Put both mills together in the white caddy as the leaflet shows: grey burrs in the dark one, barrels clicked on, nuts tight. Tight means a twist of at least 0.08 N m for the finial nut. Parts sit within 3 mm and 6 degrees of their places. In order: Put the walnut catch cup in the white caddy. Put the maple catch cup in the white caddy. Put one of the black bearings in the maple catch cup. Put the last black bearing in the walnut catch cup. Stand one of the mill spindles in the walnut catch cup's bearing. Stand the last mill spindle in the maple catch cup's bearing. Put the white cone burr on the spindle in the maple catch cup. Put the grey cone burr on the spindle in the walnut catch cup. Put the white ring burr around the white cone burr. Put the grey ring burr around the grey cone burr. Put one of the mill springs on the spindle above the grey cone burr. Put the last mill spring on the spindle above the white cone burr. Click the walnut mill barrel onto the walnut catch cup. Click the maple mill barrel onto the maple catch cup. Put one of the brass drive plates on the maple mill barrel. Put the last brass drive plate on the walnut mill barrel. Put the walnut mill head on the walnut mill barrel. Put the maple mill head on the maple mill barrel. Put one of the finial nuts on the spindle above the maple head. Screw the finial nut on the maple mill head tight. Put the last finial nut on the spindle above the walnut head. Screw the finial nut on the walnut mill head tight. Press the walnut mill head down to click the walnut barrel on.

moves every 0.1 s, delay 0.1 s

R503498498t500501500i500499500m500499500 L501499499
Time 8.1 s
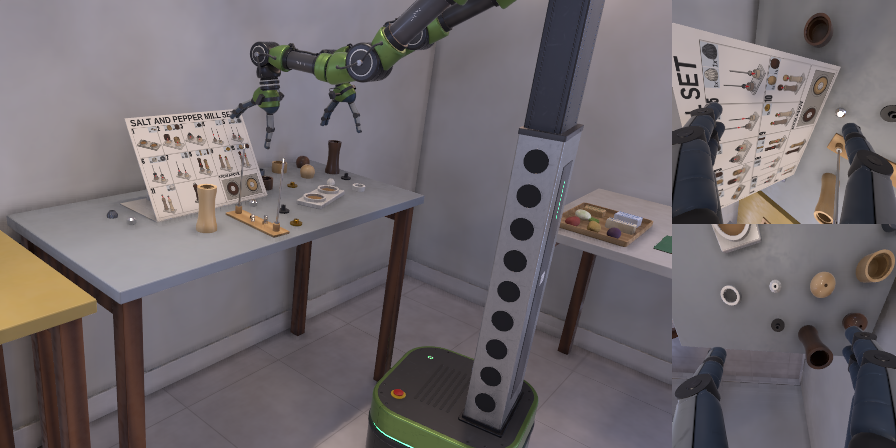C520 R512596782500600500415500552126t500425646i512574647m488574647e568509750 L440590702459588525575548454126t500575645i512426647m488426647e524527650

R504501498501496501500t500509500i500491500m500491500 L503498496501496500500
R505506498502490502500t500512500i500488500m500488500 L505497491502490499500
R507512497503482503500t500511500i500489500m500489500 L508495483504481498500
R509517495504475504500t500510499i500490499m500490499 L510493476506473497500
R511520494505470505500t500511500i500489500m500489500 L512492472507468496500
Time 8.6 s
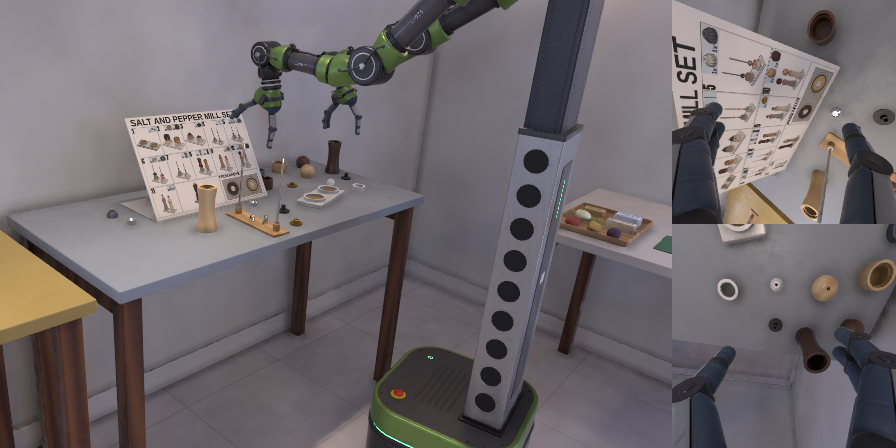C520 R513598782498600502409497541107t500437646i512561647m488561647e570513748 L442589698457588522581548466126t500575645i512426647m488426647e526529648

R512520493506467506500t500511500i500489500m500489500 L513493470508466495500
R514516491506466506500t500503500i500498500m500498500 L513493470508466495500
R516511488507466506500t500511500i500492500m500492500 L513492469508465495500
R520503485507467506500t500501500i500499500m500499500 L513491469508465496500
R524495481507467505500t500511500i500491500m500491500 L514491468508465496500
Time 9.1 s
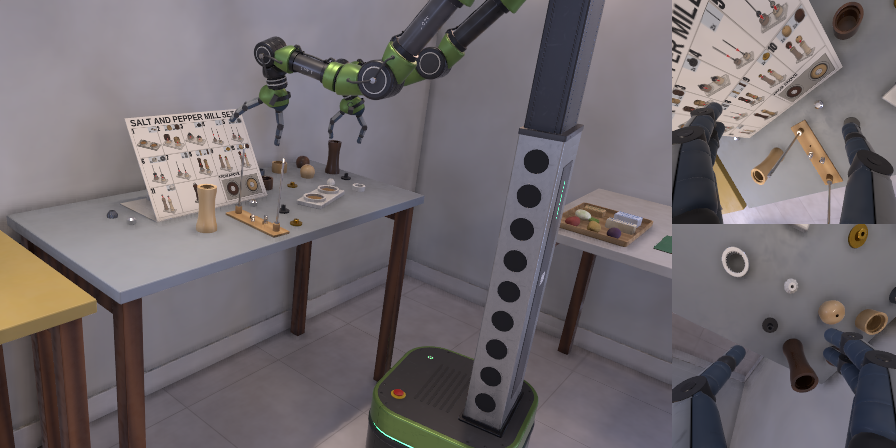C520 R518605778488599506401488495083t500450646i512550647m488550647e582530738 L446586686455589510589543513126t500575645i512426647m488426647e532536640

R527488479506467505500t500500499i500500499m500500499 L514492467508465496500
R529484476505466505500t500499500i500499500m500499500 L515492466508465495500
R529481474505466505500i500502500m500502500 L515492465508465495500
R530478473504466505500t500498500 L515491465508465495500
R526479476503470504500 L514491465507465496500
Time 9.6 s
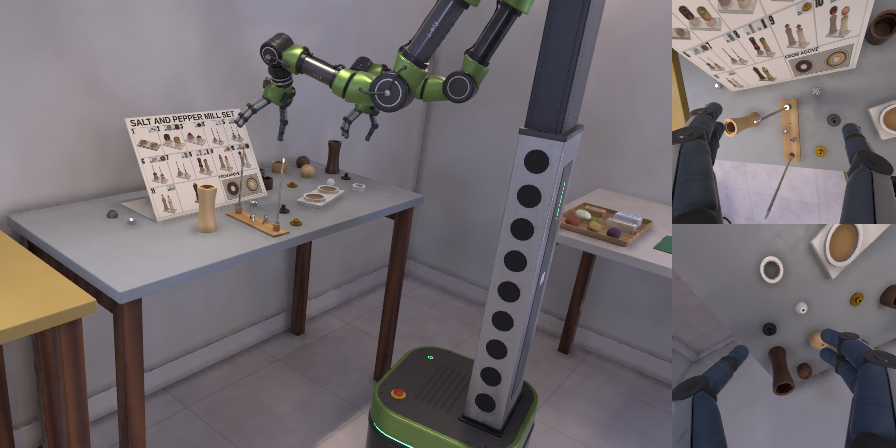C520 R528600769477597506416483448080t500451646i512548647m488548647e604545725 L452583672459591498573534560126t500575645i512426647m488426647e540542632

R522482481502476504500 L514491465507465496500
R515488487502484503500 L514491464507465495500
L514491465508465495500
R503497497 L514491465508465496500
R501499499500499500500 L514491465508465496500
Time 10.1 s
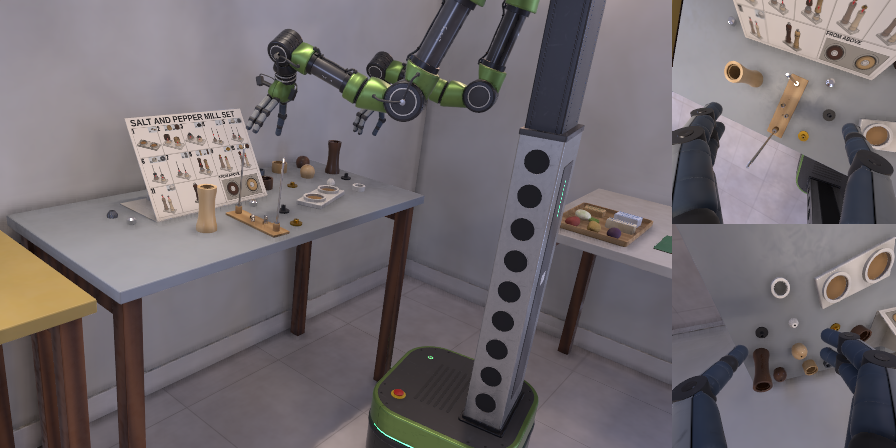C520 R535594762472596502434482427080t500451645i512548647m488548647e619550718 L457579657469595490536521591126t500575645i512426647m488426647e548546625

L514491465508465496500
L514490465508465496500
L514490465507465496500
L513490465507465496500
L514491464507466495500
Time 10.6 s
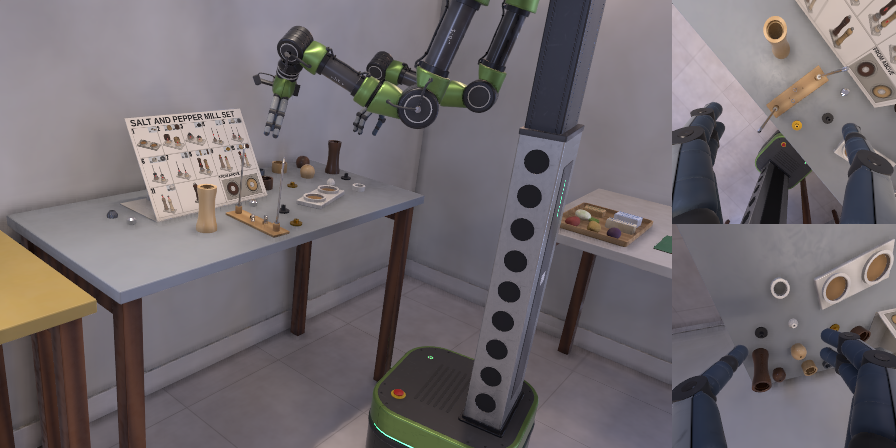C520 R535594762472596501435482426080t500451645i512548647m488548647e619550718 L462576642481597488487510599126t500575645i512426647m488426647e555549620

L514491464508466495500
L514491464508465495500
L513491463507465496500
R501499500 L514491463507465496500
L514490463507465496500
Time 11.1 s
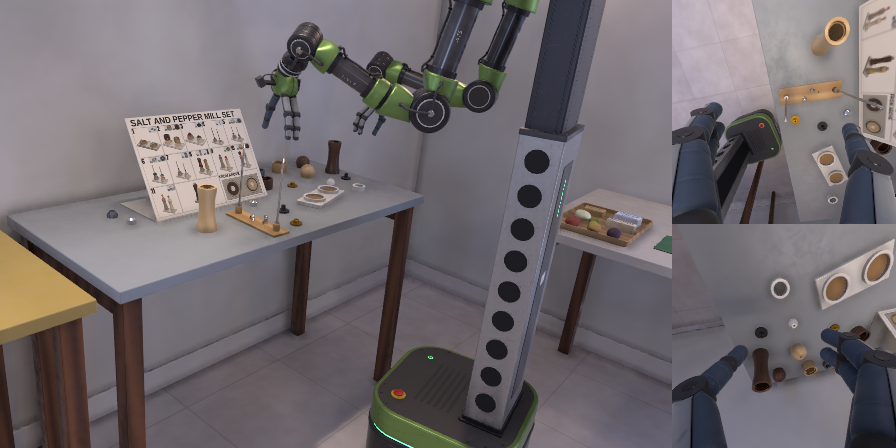C520 R535594762472596501435482427080t500451645i512548647m488548647e619550718 L468572627493600493442502581126t500575645i512426647m488426647e561550617

L513490468507469496500
L511492474505475496500
L508495483503483497500
L504497491
hold
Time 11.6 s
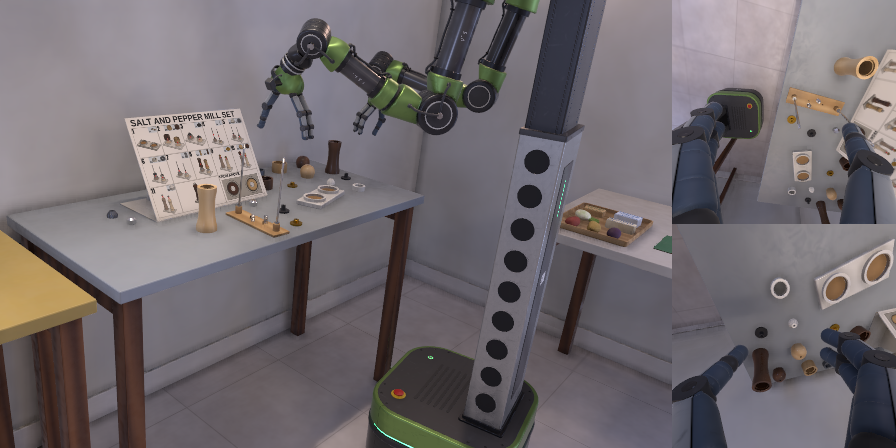C520 R535594762472596501435482427080t500451645i512548647m488548647e619550718 L472570616500600500416500554126t500575645i512426647m488426647e564551615

hold
hold
L502499500
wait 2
R502499500 L503499499
L503498500
hold
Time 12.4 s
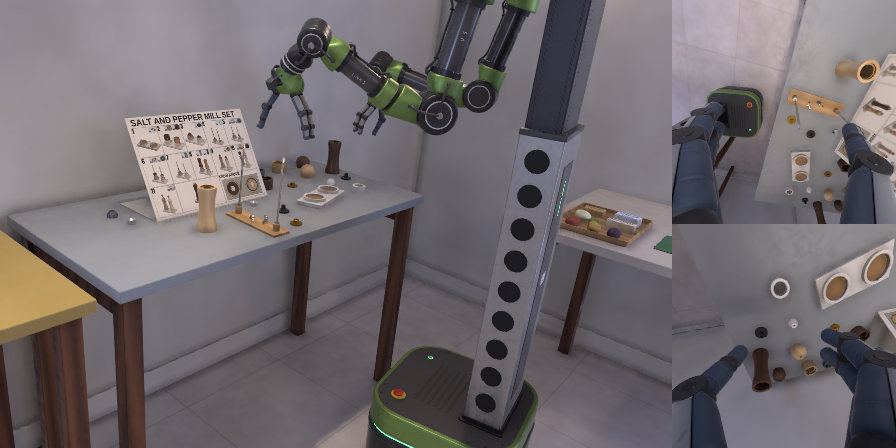C520 R535594762472596501435482426080t500451645i512548647m488548647e619550718 L472569615500600500415500553126t500575645i512426647m488426647e564551615

L502499500
hold
hold
B501502500
B506510500
B512520500
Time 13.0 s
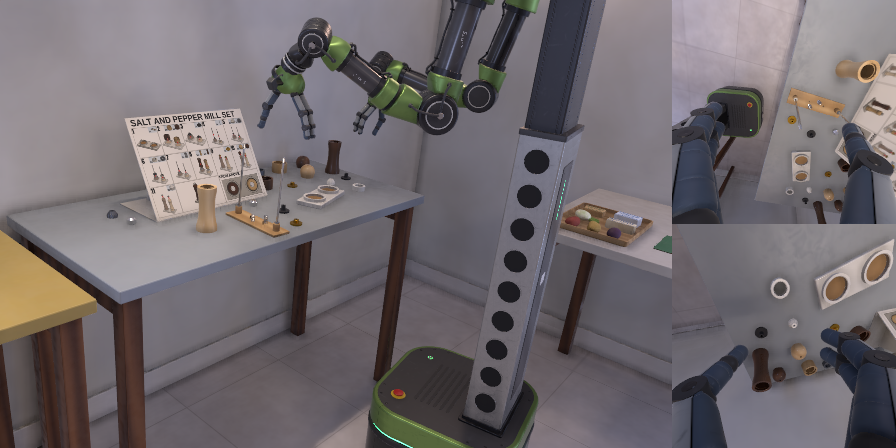C520 R535594762472596501435482427080t500451645i512548647m488548647e619550717 L472569615500600500415500553126t500575645i512426647m488426647e564551615

B519531500
R496500496 B524540500
B529548500
B532553500
B534556501
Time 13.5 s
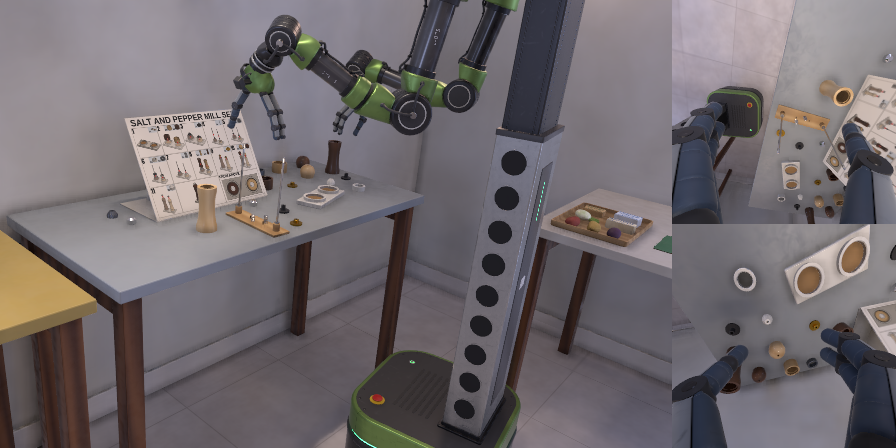C520 R514594751472596501435482427080t500451645i512548647m488548647e601550708 L451569604500600500415500553126t500575645i512426647m488426647e546551606

B534557501
B533555500
B531552500
B528546500
B523539500
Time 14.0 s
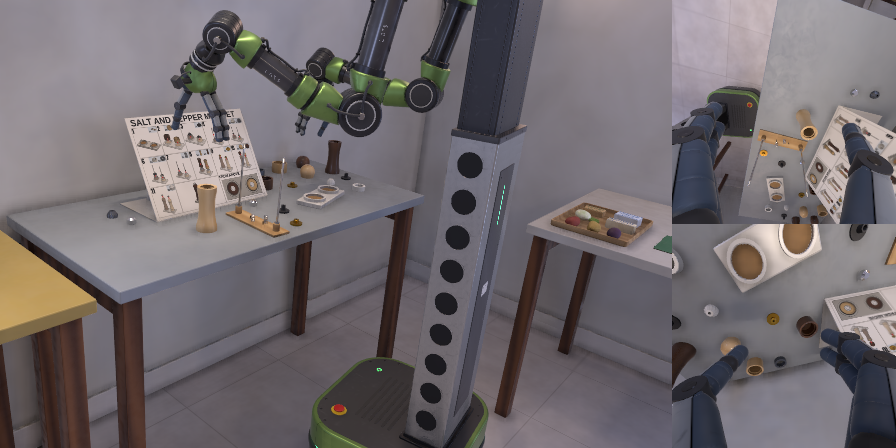C520 R483594735472596501435482426080t500451645i512548647m488548647e570550692 L421569588501600500415500552126t500575645i512426647m488426647e516551590

B518531500
B512521500
B506509500
hold
hold
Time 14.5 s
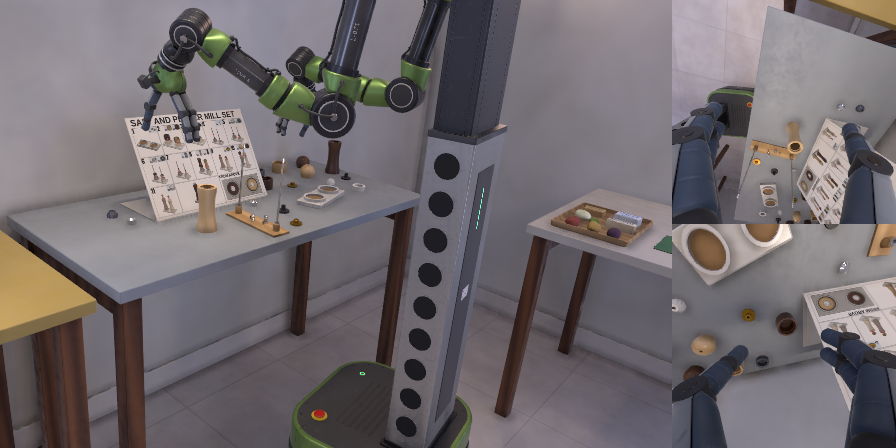C520 R471594729472596502435482426080t500451645i512548647m488548647e556550685 L409570582501600500415501553126t500575645i512426647m488426647e502551582

hold
L499500499
hold
hold
hold
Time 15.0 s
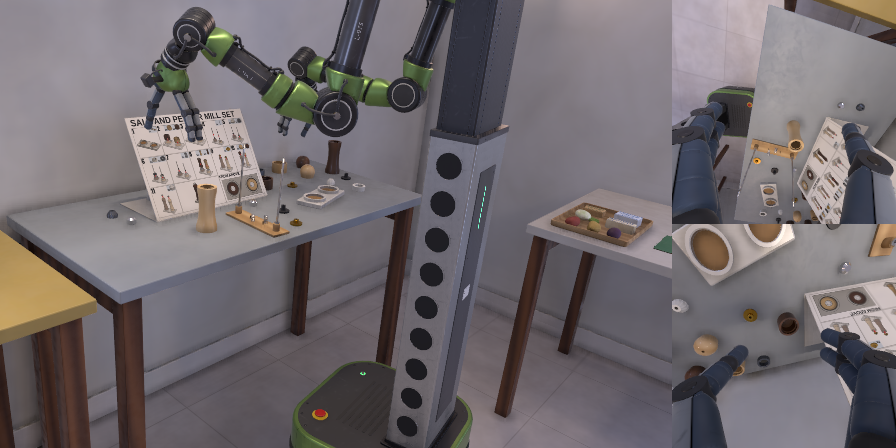C520 R472594729472596501435482426080t500451645i512548647m488548647e556550685 L409569583500600500415500552126t500575645i512426647m488426647e502551583

hold
hold
R502501501 L502500501
R501506500e499506501 L501506500e499506500
R500515500e499515501 L500515500e499515500
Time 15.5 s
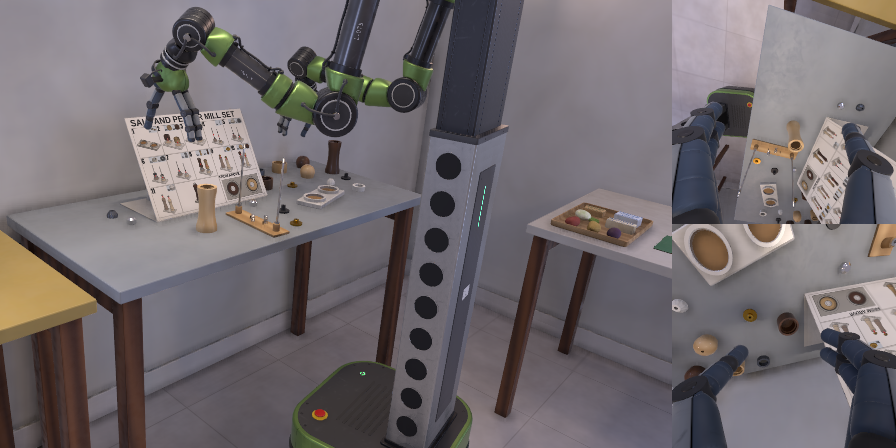C520 R472594729472596501435482426080t500451645i512548647m488548647e556550685 L410569583500600500415500552126t500575645i512426647m488426647e502551582

R500524500e499523500 L501524500e500523500
R501531500e500527500 L501531500e502527500
R501531500e500527500 L502531500e502528500
R502529500e500527500 L502529500e501527500
R502527500e499527500 L502526500e500527500
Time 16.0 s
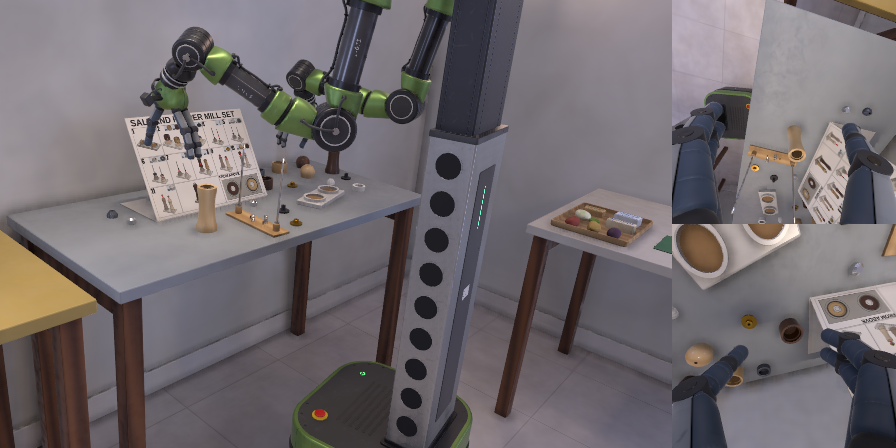C520 R472605729472596501435482426080t500451645i512548647m488548647e556558685 L409580583501600500415501553126t500575645i512426647m488426647e502559583

R501527500e499527500 L501526500e499527500
R501523500e499527500 L501523500e497527500
R501516500e498523501 L501516500e496523500
R501507500 L501507500
hold
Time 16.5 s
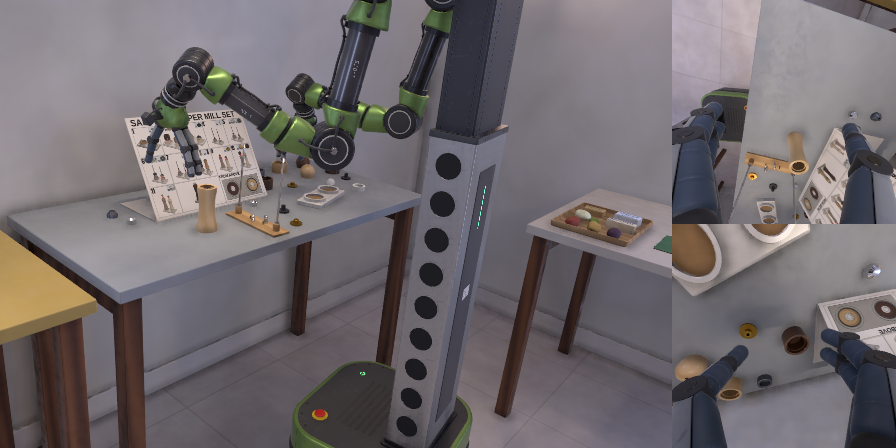C520 R472615729472596501435482426080t500451645i512548647m488548647e556569685 L409590583500600500415500552126t500575645i512426647m488426647e502570583

hold
hold
R499499504501493501500
R497498508501486503500
R494497512502477505500
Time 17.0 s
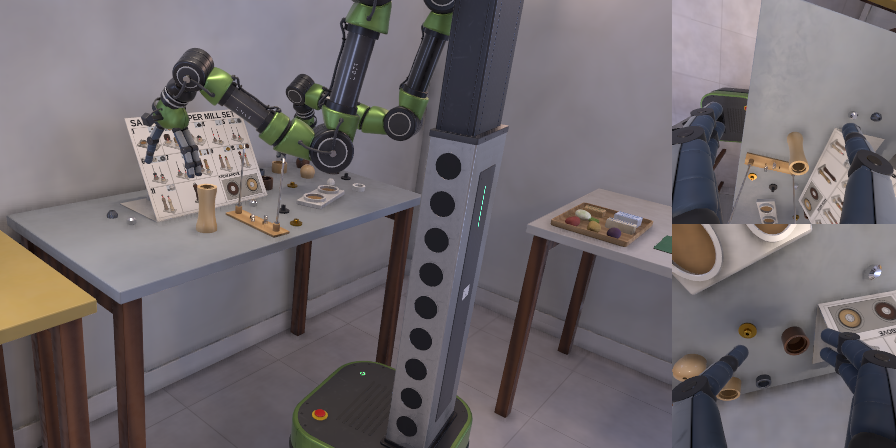C520 R471615730472596501438482424080t500451645i512548647m488548647e556571685 L409590582500600500415500552126t500575645i512426647m488426647e501572582

R493496515503471506500
R493496515504467507500
R494496513505465507500
R495497510506465508500
R496498507507465508500
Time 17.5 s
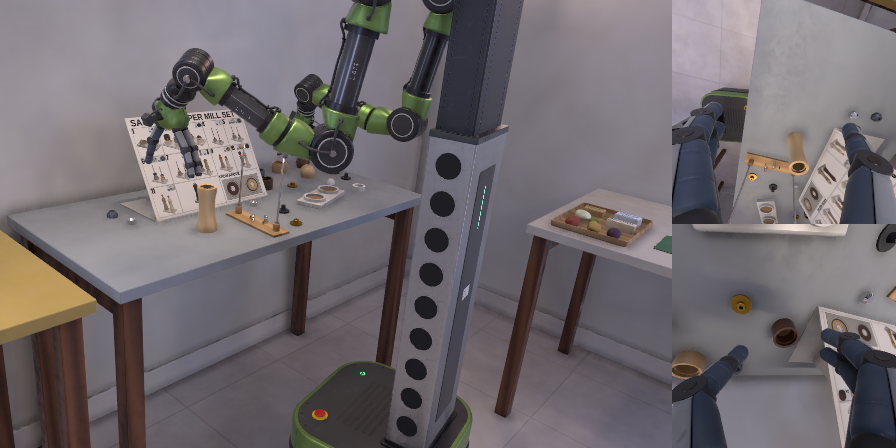C520 R468613735466593491477482404080t500451645i512548647m488548647e559571685 L409590583500600500415500553126t500575645i512426647m488426647e501572582

R494502504508465508500
R490505502508465508500
R482512501507465507500
R473518500506465507500
R465525500506465506500
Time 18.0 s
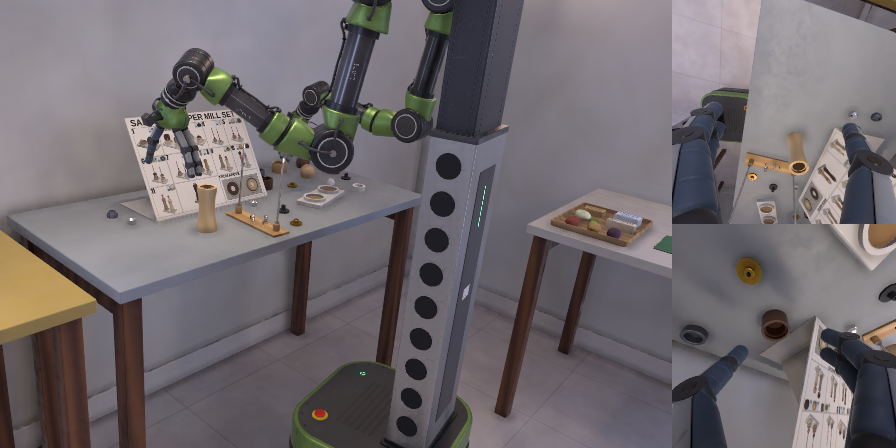C520 R463616736463591482528492404080t500451645i512548647m488548647e563572685 L410590582500600500415500552126t500575645i512426647m488426647e501572582

R461530499505467505500
R470532499504476504500
R481529499503486503500
R493521499501494502500
hold
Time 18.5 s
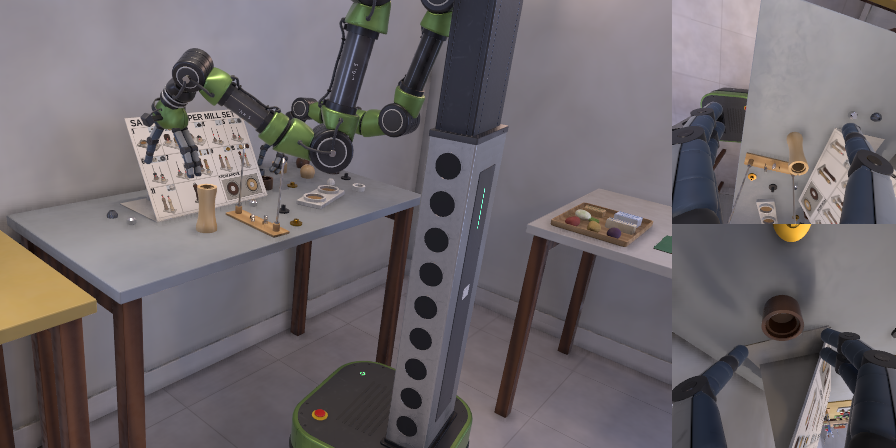C520 R451628736467591474561500421080t500451645i512548647m488548647e554570691 L409590583500600500415500553126t500575645i512426647m488426647e501572582

R501503499500499500500
hold
hold
hold
hold
R500506499
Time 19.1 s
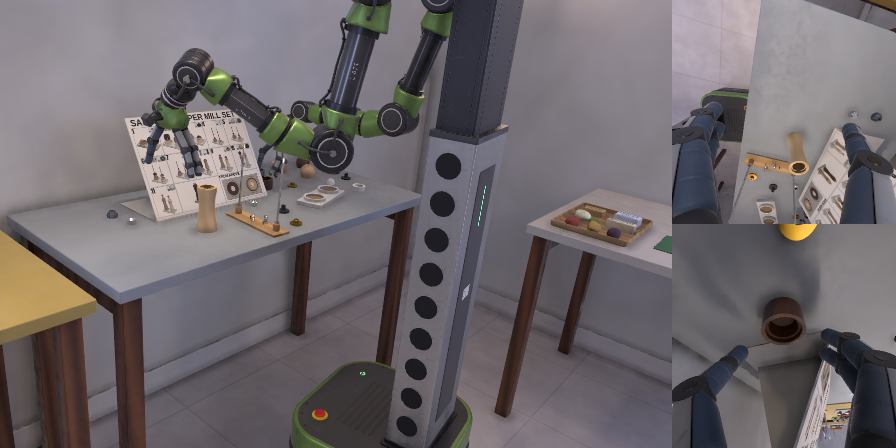C520 R451630736467591474562500422080t500451645i512548647m488548647e553570691 L409590583500600500415500552126t500575645i512426647m488426647e501572582

R500512499
R500519499
R500521500
R501519500
R501515500
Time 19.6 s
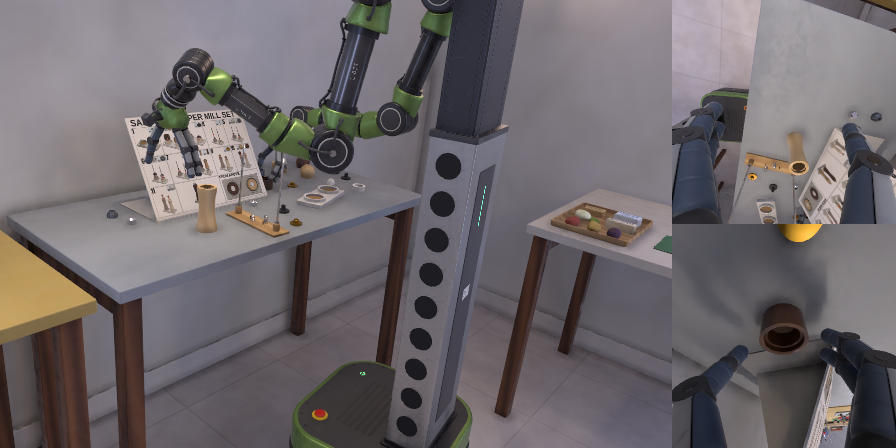C520 R450635736467591474562500422080t500451645i512548647m488548647e552569692 L409590583500600500415500553126t500575645i512426647m488426647e501572582

R502509500
R502505500
hold
R501500500
hold
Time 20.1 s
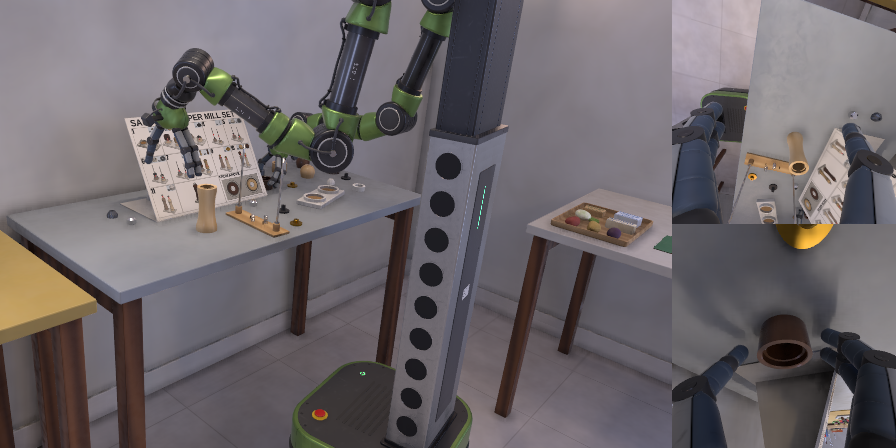C520 R450639736467591474562500422080t500451645i512548647m488548647e551569692 L409590583500600500415500553126t500575645i512426647m488426647e501572582

hold
hold
hold
R500499500
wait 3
Rt500504500i500496500m500496500
Rt500505500i500495500m500495500
Rt500505500
Rt500505500i500495500m500495500
Rt500505500i500495500m500495500
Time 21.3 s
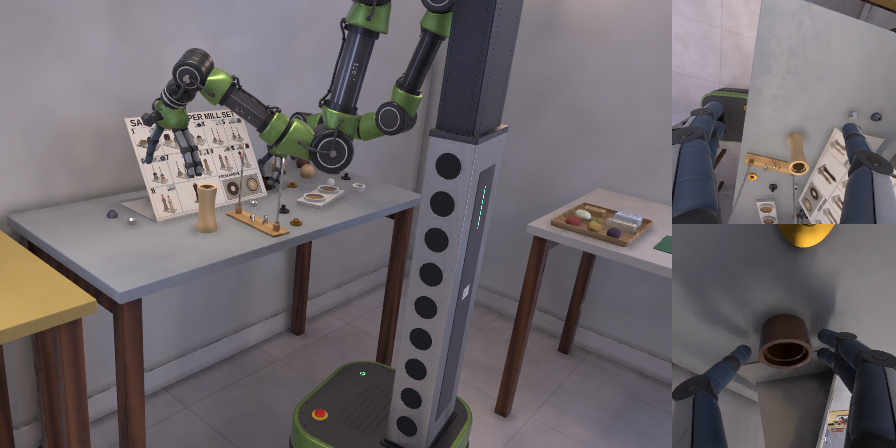C520 R450639736467591474562500422072t500455645i512544647m488544647e551569692 L409590583500600500415500553126t500575645i512426647m488426647e501572582

Rt500505500i500495500m500495500
Rt500505500i500495500m500495500
Rt500505500i500495500m500495500
Rt500505500i500495500m500495500
Rt500505500i500495500m500495500
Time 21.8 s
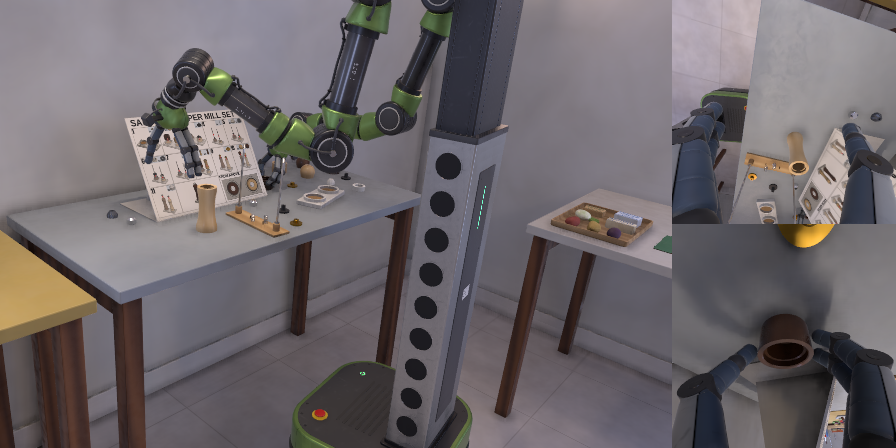C520 R450639736467591474562500422059t500462645i512538647m488538647e551569692 L409590583500600500415500553126t500575645i512426647m488426647e501572582

Rt500505500i500495500m500495500
Rt500501500i500495500m500499500
Rt500504499i500497499m500497499
Rt500510498i500493499m500492499
Rt500517496i500489498m500488498
Rt500517496i500488498m500487498
Rt500517496i500486497m500486497
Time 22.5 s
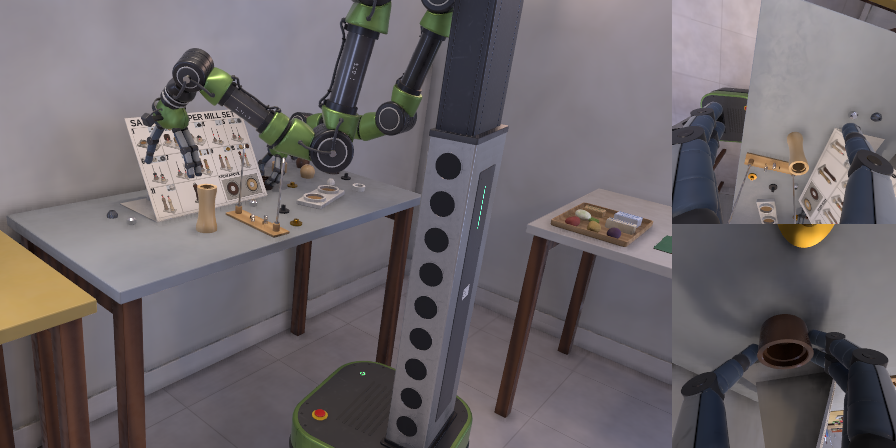C520 R450639736467591474562500422050t500467645i512534647m488534647e551569692 L409590583500600500415500553126t500575645i512426647m488426647e501572582

R501497500
R501493500
R501482499
R505473497500501501500
R520469486500505501500
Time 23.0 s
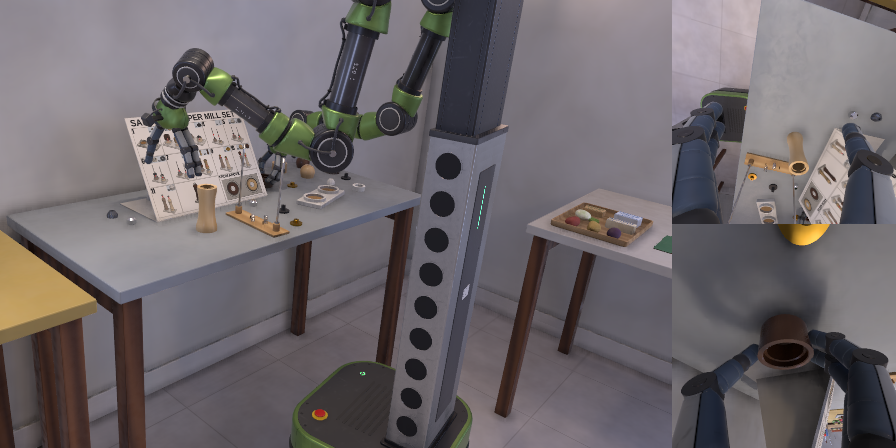C520 R450636736467591474562500422050t500467645i512533647m488534647e551569692 L409590583500600500415500553126t500575645i512426647m488426647e501572582

R539471474500508500500
R556479462500512500500
R566486457500514500500
R570492454499515500500
R571495453499515500500
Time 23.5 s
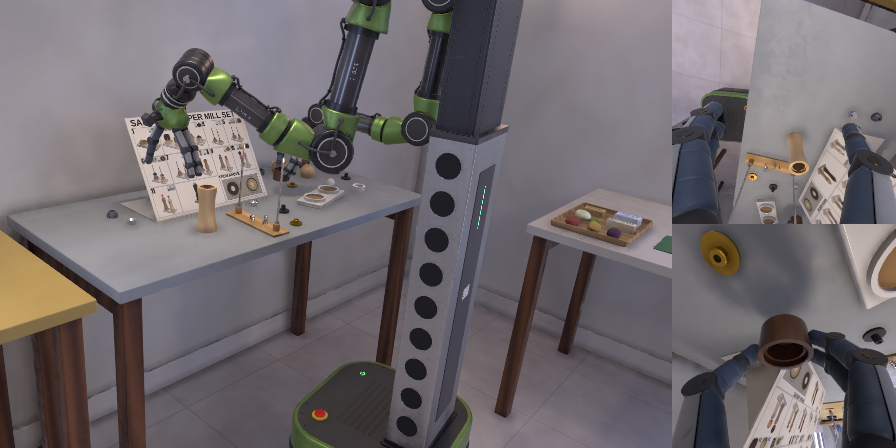C520 R468627724463591479550501414050t500467645i512533646m488534647e570573680 L410590582500600500415500553126t500575645i512426647m488426647e502572582

R569497454499515500500
R564500458500514500500
R548507469500510500500
R531515480500506500500
R514515490
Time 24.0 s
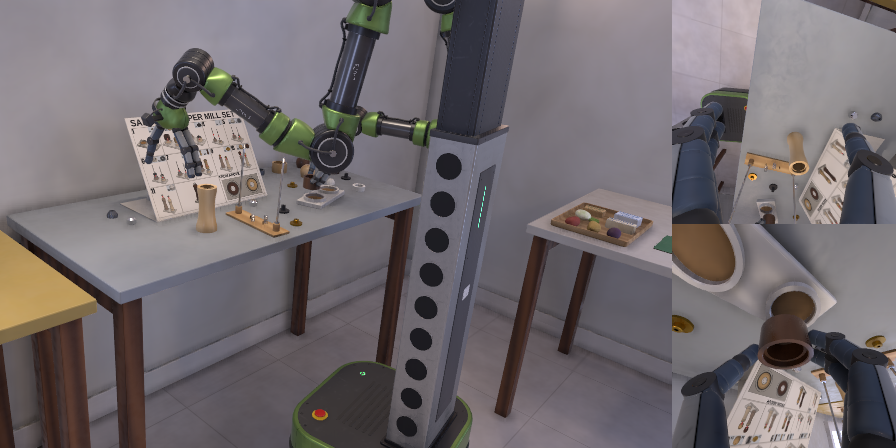C520 R493627707460591487533501406050t500467645i512533646m488534647e600568668 L410590582500600500415500552126t500575645i512426647m488426647e501572582

hold
hold
hold
R502499500
R502499500
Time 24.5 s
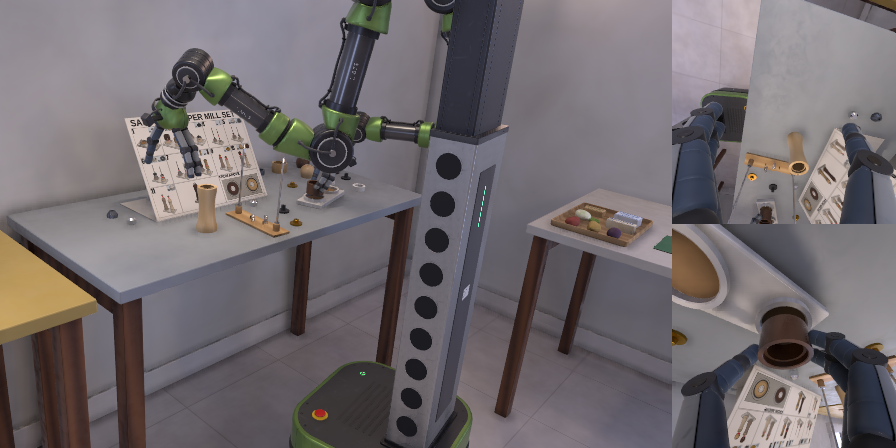C520 R495630705460591487532500405050t500467645i512533646m488534647e604567668 L409590583500600500415500553126t500575645i512426647m488426647e501572583

R502501500499500499500
R501503500
R500505501499500498500
R500506501
R501507500
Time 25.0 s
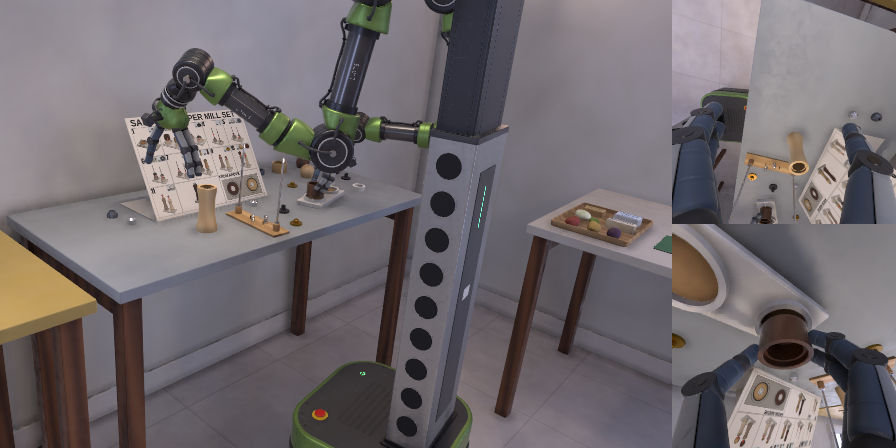C520 R495631705461591486532499405050t500467645i512533646m488534647e603567668 L409590583500600500415500553126t500575645i512426647m488426647e501572582

R501507500
R501507500
R501507500
R501506500
R501504500
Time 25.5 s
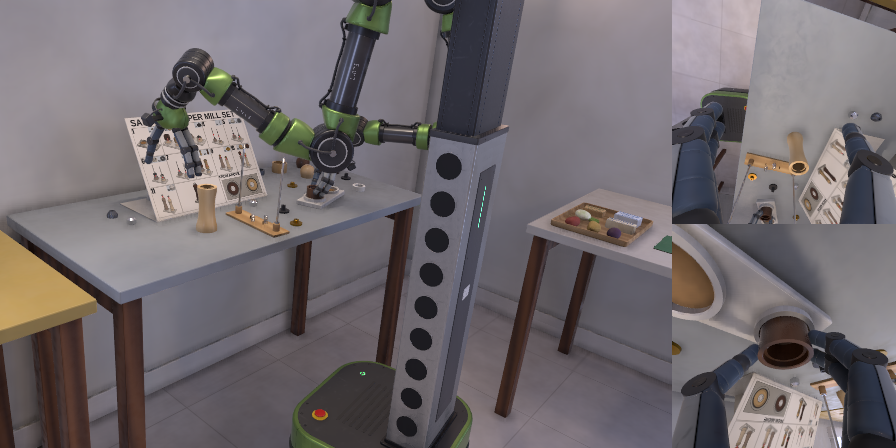C520 R495635705462591486532499405050t500467645i512533646m488534647e602568668 L409590583500600500415500553126t500575645i512426647m488426647e501572582

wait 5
R501501500
hold
hold
Rt500514497i500488498m500488498
Rt500506499i500495499m500495499
Rt500499500i500501500m500501500
Rt500498500i500502500m500502500
Rt500497500i500503500m500503500
Rt500496500i500504500m500504500
Rt500490500i500510500m500509500
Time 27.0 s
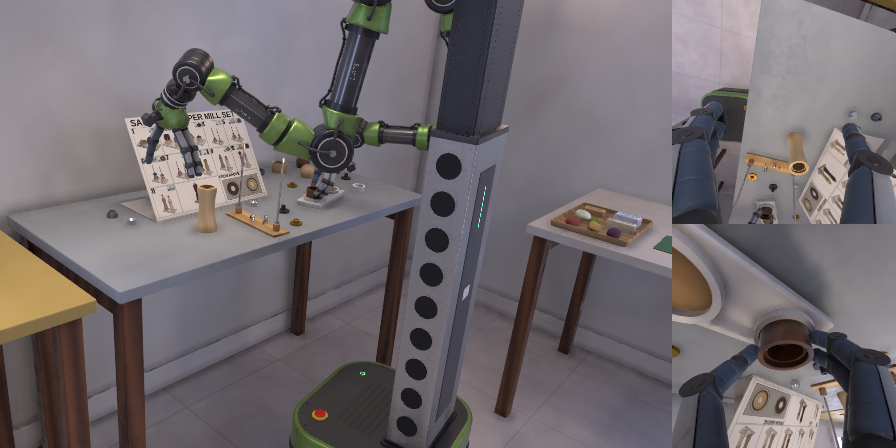C520 R495636705462591486532499405055t500464645i512535646m488537646e602568668 L409590583500600500415500553126t500575645i512426647m488426647e501572582

Ri500512500m500507500
Ri500508500
Ri500502500
hold
R501491499
R501480500
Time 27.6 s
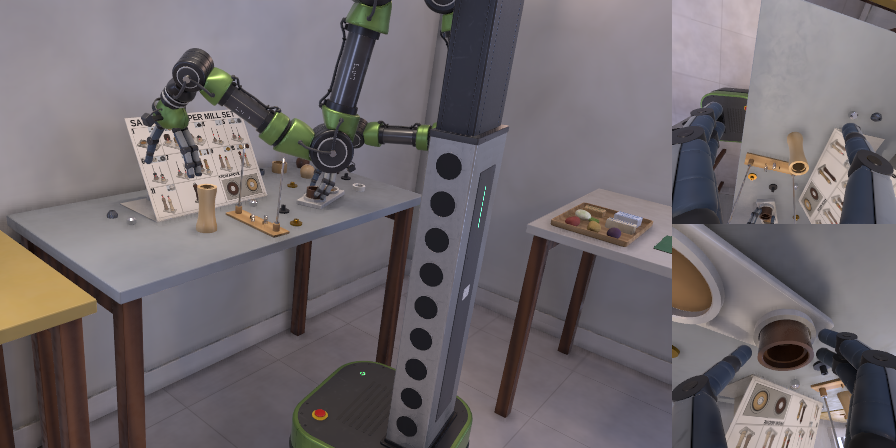C520 R495636705462591486532499405073t500455645i512545646m488544646e602568668 L409590583500600500415500553126t500575645i512426647m488426647e501572582

R498470508500502500500
R493467519500504500500
R485473536500507500500
R478484552500509500500
R473493563501511500500
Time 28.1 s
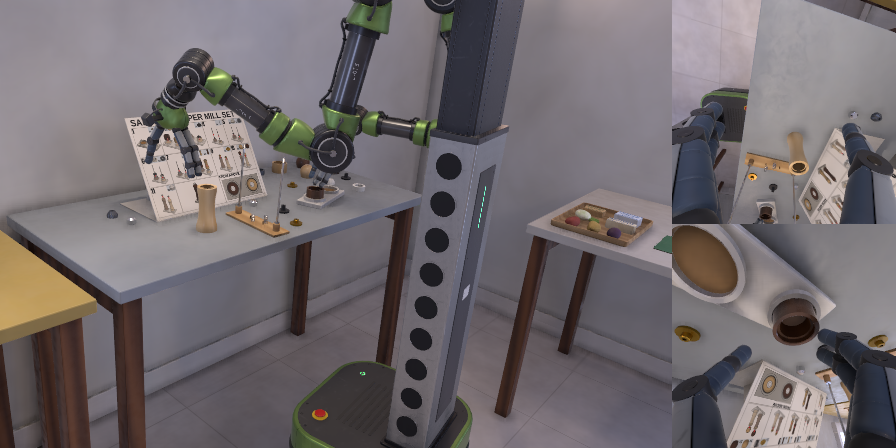C520 R493626710461591487528499404072t500455645i512545646m488544646e599569668 L410590582500600500415500553126t500575645i512426647m488426647e501572582

R471498569501512500500
R470498570501512501500
R471499571501512501500
R471498570501513500500
R471498570501513500500
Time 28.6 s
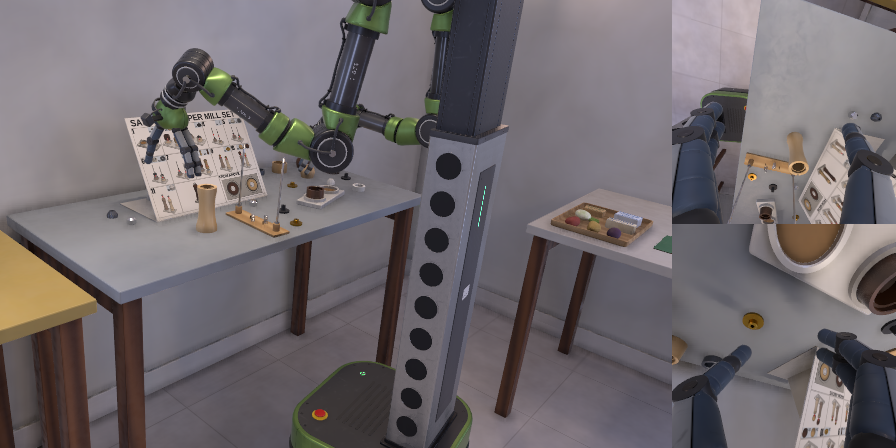C520 R481624738459591494513499401072t500455645i512545647m488544646e577573675 L409590583500600500415500553126t500575645i512426647m488426647e501572582

R471497569501513500500t500500501
R471498568501513501500
R471498569501513501500
R471498569501512501500
R472500567501512500500
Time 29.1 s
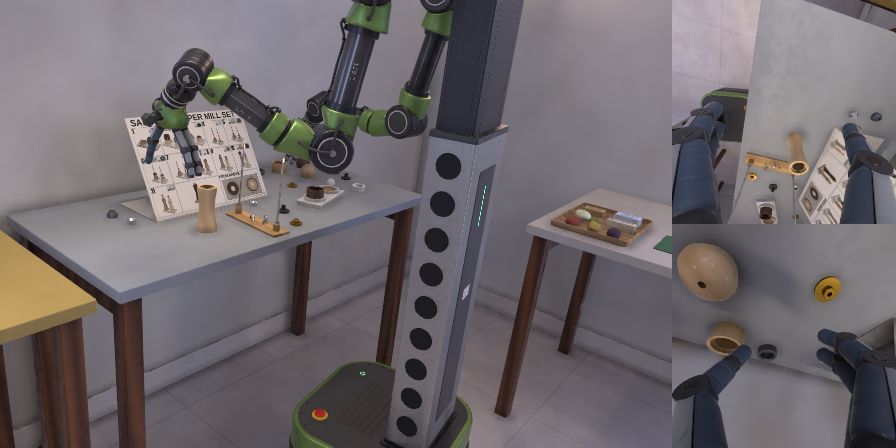C520 R469624767458591502494499400073t500455646i512545647m488544646e557570692 L409590583500600500415500553126t500575645i512426647m488426647e501572582

R474504563501511500500
R481511547501509500500
R489517528
R497516511
hold
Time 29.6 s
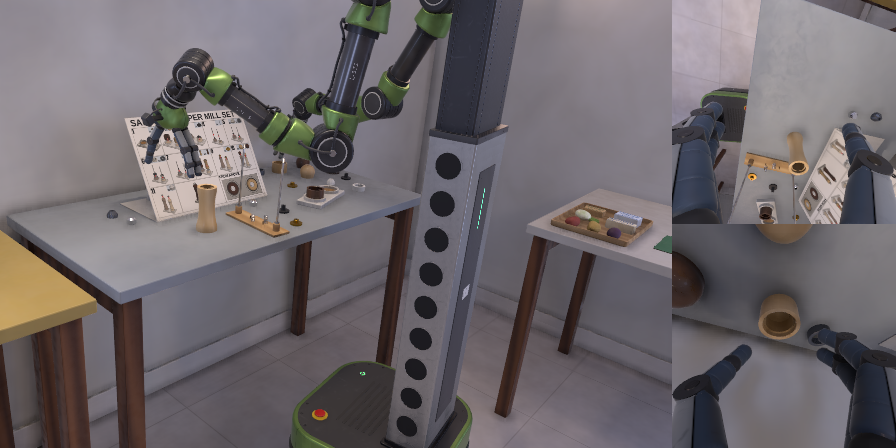C520 R459627791459591508481500402073t500455646i512545647m488544646e540561710 L409590583500600500415500553126t500575645i512426647m488426647e502572582

hold
hold
hold
hold
hold
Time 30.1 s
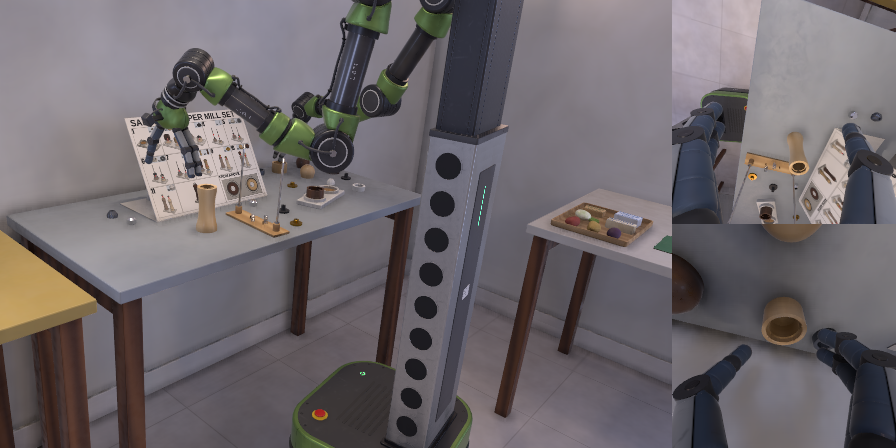C520 R459630792459591509480500402073t500455646i512545647m488544646e539560711 L410590583500600500415500552126t500575645i512426647m488426647e502572582

hold
R500498500
hold
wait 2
R500505499t500497500i500502500m500503500
R500512499t500496500i500503500m500504500
